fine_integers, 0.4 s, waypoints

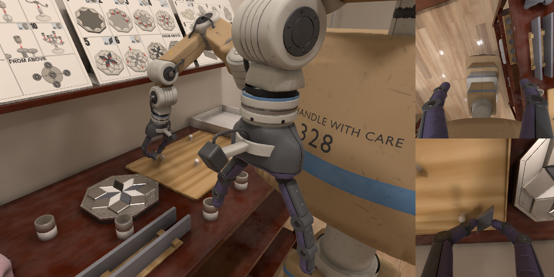R 93 -650 838, 2 -33 -94, 100 7 0, 24, tips 0 -22 146, 0 19 146. L 284 -32 1032, 0 0 -100, 0 -100 0, 126, tips 0 75 146, 0 -74 147. Base. Camera 513 140 1276, -59 -70 -40, -77 64 1
9349,-64995,83758,19607,21078,-3345,2435,0,-2150,14561,0,1945,14610,28358,-3172,103207,-31395,3,22,12610,0,7457,14601,0,-7408,14653,0,0,0

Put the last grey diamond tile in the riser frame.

20642,-61641,83510,18224,22116,-3034,987,0,-1491,14362,0,1072,14308,28369,-3168,103207,-31384,0,39,12610,0,7458,14601,0,-7408,14653,4,2,4
